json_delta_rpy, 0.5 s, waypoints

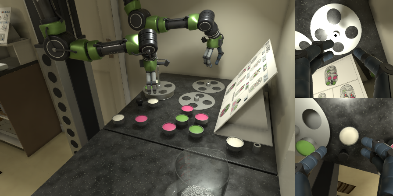R 409 -19 961, 0 1 -100, 41 -91 -1, 64, tips 0 -41 146, 12 40 146, -12 40 147. L 631 295 988, 0 0 -100, 58 81 0, 37, tips 0 27 145, 12 -27 146, -12 -27 146. Base. Camera 771 -762 1353, -41 78 -48, 90 43 -7

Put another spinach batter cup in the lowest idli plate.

{"right": {"position": {"x": 165.5, "y": -95.9, "z": -31.3}, "rotation": {"roll": -0.6, "pitch": 0.3, "yaw": 5.2}, "grip": 0.52, "thumb": {"thumb_x": 0.0, "thumb_y": -1.0, "thumb_z": 0.0}, "index": {"index_x": 0.0, "index_y": 0.6, "index_z": 0.0}, "middle": {"middle_x": 0.0, "middle_y": 0.4, "middle_z": 0.0}}, "left": {"position": {"x": 0.0, "y": 0.2, "z": -0.1}, "thumb": {"thumb_x": 0.0, "thumb_y": 0.6, "thumb_z": 0.3}, "index": {"index_x": 0.0, "index_y": 0.2, "index_z": 0.0}, "middle": {"middle_x": 0.0, "middle_y": 0.2, "middle_z": 0.0}}, "base": {"forward": 0.1, "left": 0.1, "turn_left": 0.0}}
